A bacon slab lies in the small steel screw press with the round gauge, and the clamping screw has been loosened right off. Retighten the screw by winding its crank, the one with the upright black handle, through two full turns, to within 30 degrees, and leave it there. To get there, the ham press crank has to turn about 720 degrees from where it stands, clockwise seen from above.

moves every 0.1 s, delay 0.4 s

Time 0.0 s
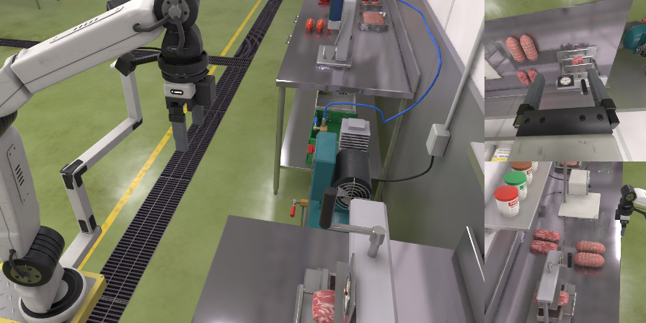C537 R478590384502600500521500598068

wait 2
R502502499499499500500
R504504497497498499500
R506507495495496499500
R508510493493494499500
R511513491491492499500
R513515489489490499500
R515516487486488499500
R516517485484486499500
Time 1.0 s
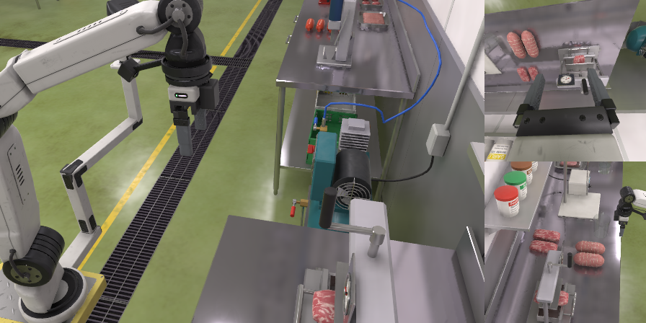C537 R480592383503600495517504598068

R517517484482483499500
R519516484481481500500
R520515484479478502500
R521514486477476503500
R523512488475474504500
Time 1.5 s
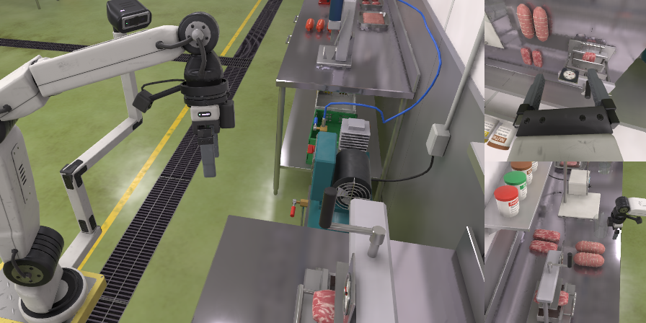C537 R487601376508596473497527596068

R524511491474472506500
R525510494473471508500
R525509499473470509500
R525508503472469510500
R525507509472469511500
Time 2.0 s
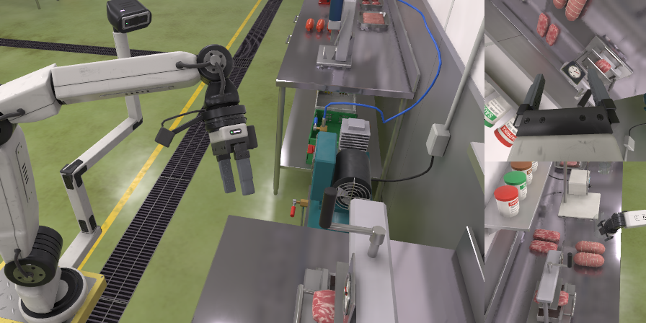C537 R497609368523579443458561568068

R524508513472469512500
R523509518472470513500
R520510521473471513500
R518511524474473512500
R515512525476474511500
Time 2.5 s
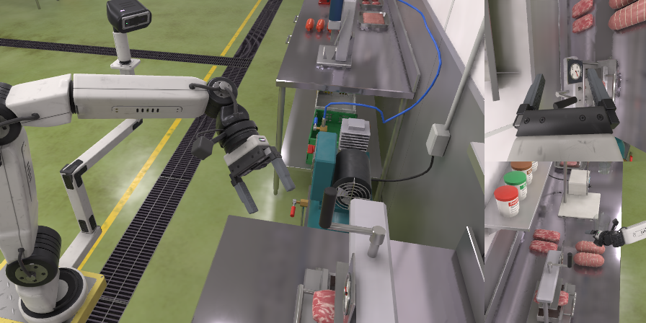C537 R510613368548552429426568500068

R512513526477476511500
R509513525479479510500
R507513523482481508500
R505512520485484507500
R503510517488487506500
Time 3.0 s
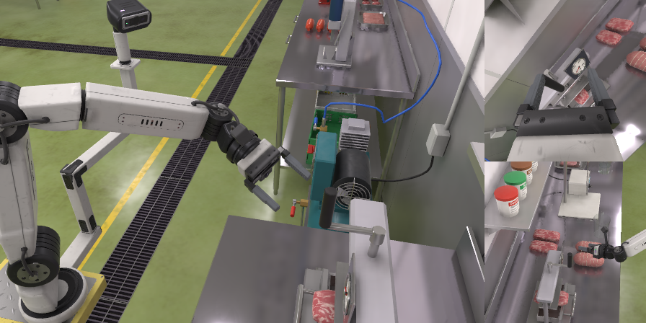C537 R519618377572533439431536437068

R502508513491490505500
R501505508494494503500
R501502504497497501500
hold
hold
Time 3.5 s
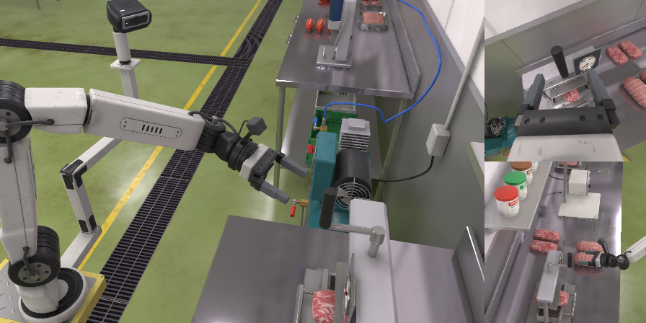C537 R522623388584528454451505413068

R502501498500500500500
R504501497
R508502496
R512504494
R515505493
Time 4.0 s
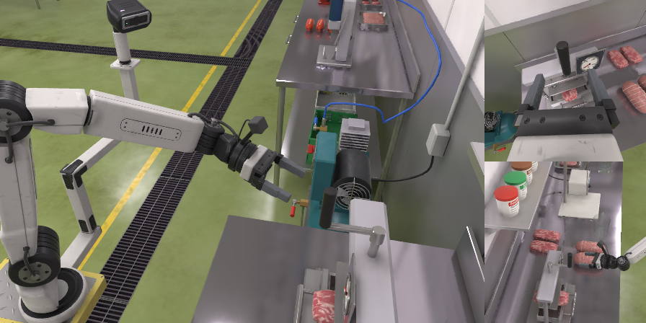C537 R523624389586528456454501411068

R517505492
R518506491
R519506491500500500492
R518506491
R517506492500500500487
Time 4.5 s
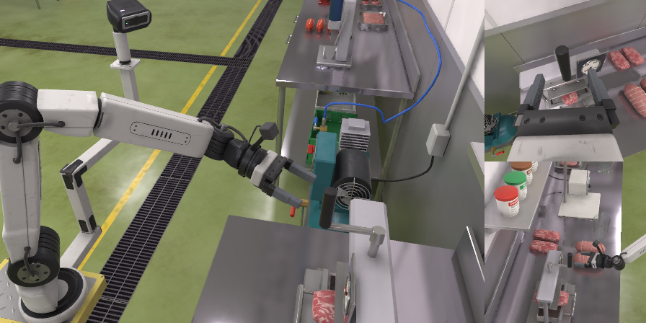C537 R529626386586528456454501411068

R516504493
R514503495500500500492
R509503496
R505501497
R503501498
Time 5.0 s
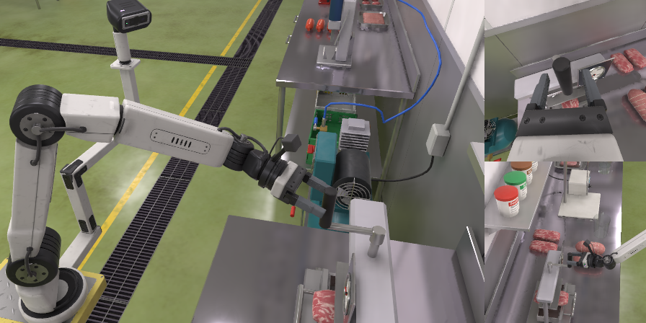C537 R538629382585528456454501411051

hold
R500500500
R500499500500500500460
R500500500500500500460
R500500500500500500467
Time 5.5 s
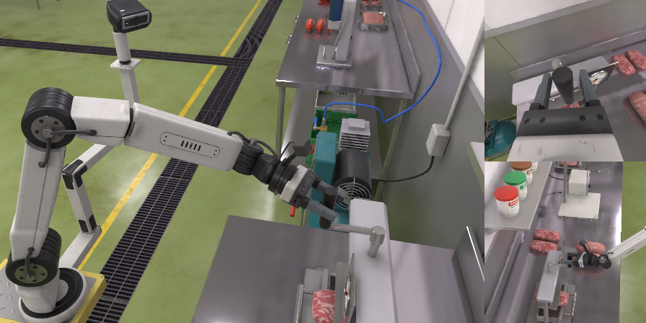C537 R542630380585528456454501411043

hold
hold
hold
R500500503
R501500505
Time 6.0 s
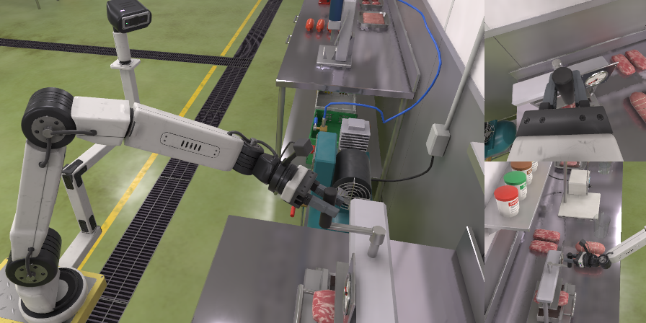C537 R542630380585528456454501411023

R502499510
R504499515
R506499518
R508499519
R510499519
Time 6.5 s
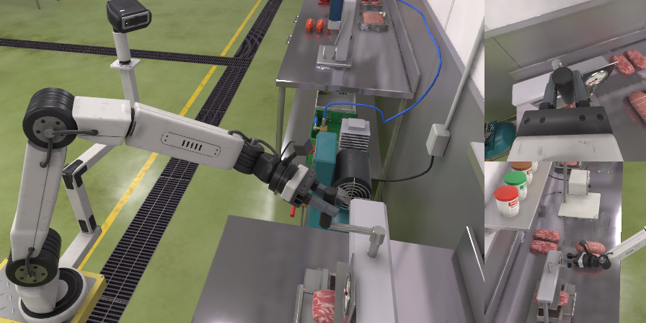C537 R542630381585528455453501412023

R512499518
R513500517
R514501517
R516501517
R517501515
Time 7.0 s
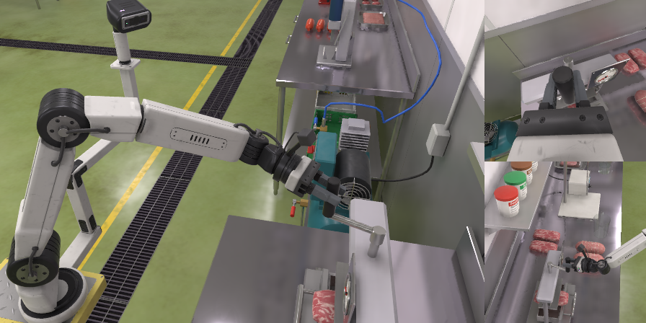C537 R545630388585528455453501412023

R519501513
R520501511
R522500509
R523500506
R524500504
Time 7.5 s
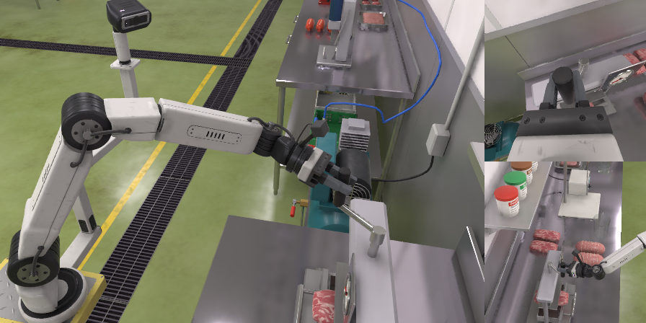C537 R552630396585528455453501412022

R522500501
R520500499
R519500498
R517500498
R513499498
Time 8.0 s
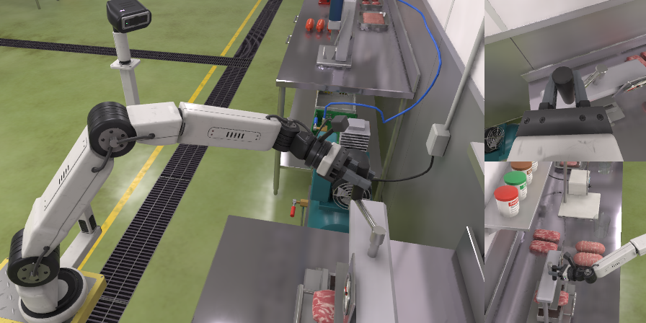C537 R562630400585528456454501411023

R509499498
R508499498
hold
hold
hold
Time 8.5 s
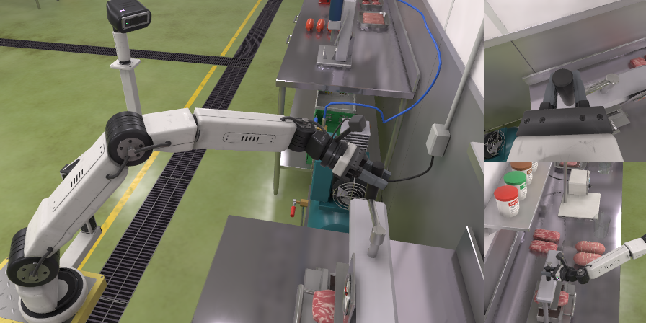C537 R570630399585528455453500412022

R507499499
R511499498
R517499495
R521499493
R524499490
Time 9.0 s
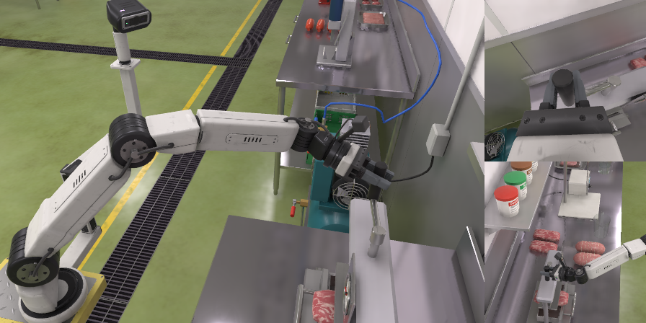C537 R571630399585528455453500412022

R524499487
R524499484
R522499482
R520499481
R517500479
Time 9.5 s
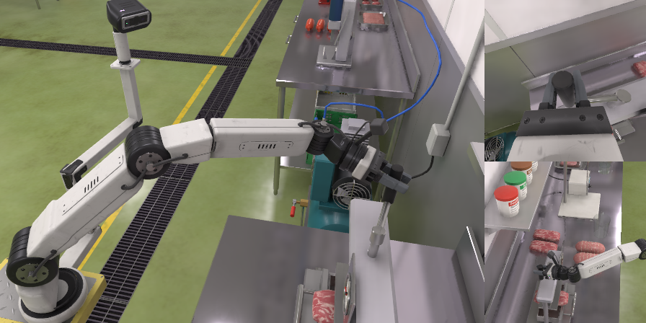C537 R580630396585528455453501412023

R515500478
R515500475
R513500473
R510500473
R506500472
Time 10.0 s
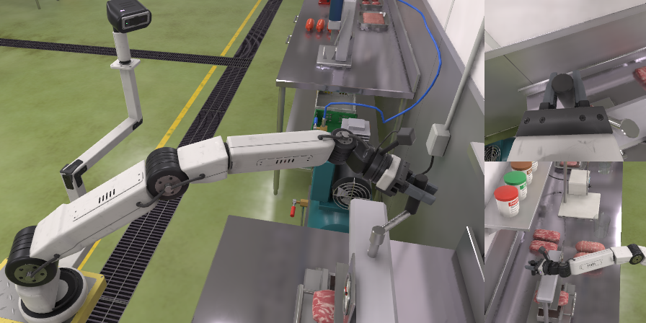C537 R589630388585528455453501411023

R503500472
R500500473
R498500473
R495500475
R493501473
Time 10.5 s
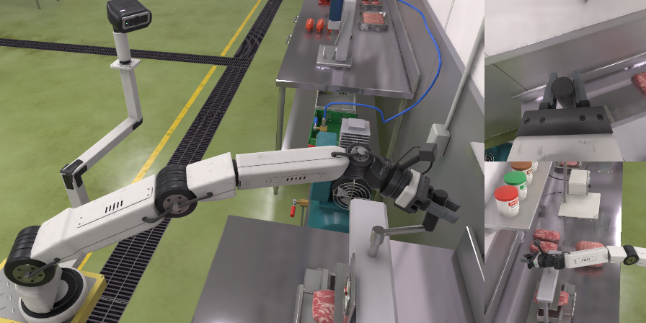C537 R594630376585528456454501411023

R490500475
R488500476
R486501479
R483501480
R481501481
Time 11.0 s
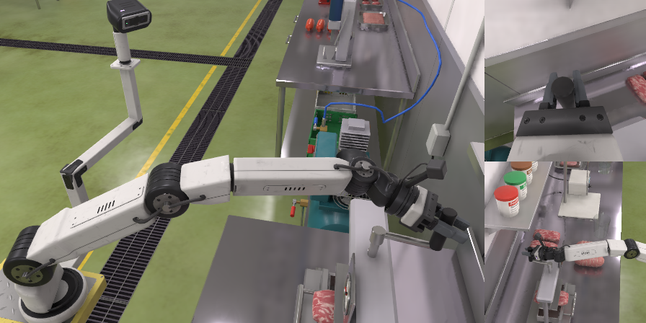C537 R593630364585528455453501412023

R480500483
R479500485
R478500487
R476501490
R474501492
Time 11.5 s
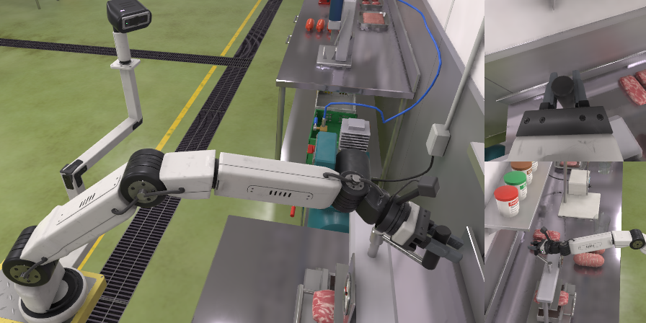C537 R585630354585528456454501411021

R473501496
R473500499
R473500502
R473500504
R473499506
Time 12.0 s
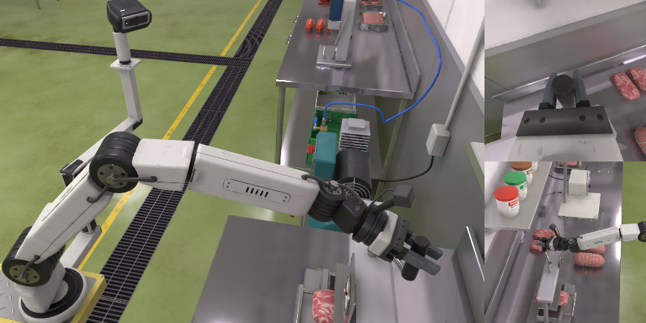C537 R574630349585528456454501411023

R473499509
R474499512
R475499514
R476499516
R478499518
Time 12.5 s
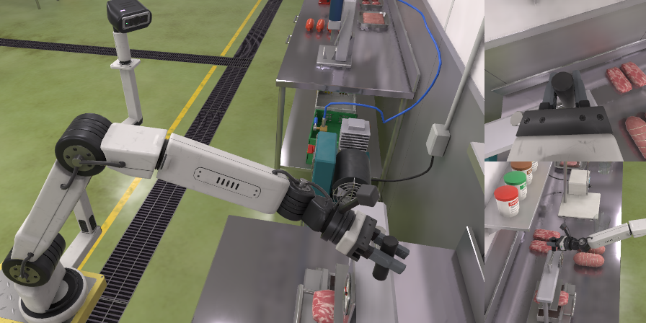C537 R561630350585528455453501412023

R480499519
R481499521
R483499522
R486499523
R489498522
